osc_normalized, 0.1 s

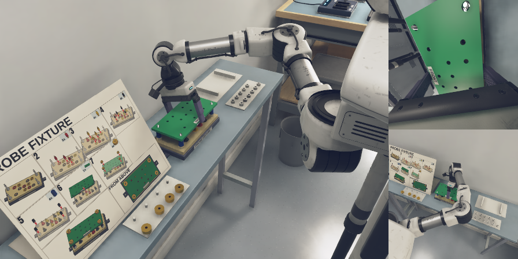R 691 -134 63, -33 0 -94, 94 0 -33, 108. Base. Camera 209 619 710, 41 -68 -61, -86 -51 -1

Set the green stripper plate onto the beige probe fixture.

[-0.003, -0.002, -0.003, 0.000, 0.000, 0.000, -0.78, 0.000, 0.000, 0.000]
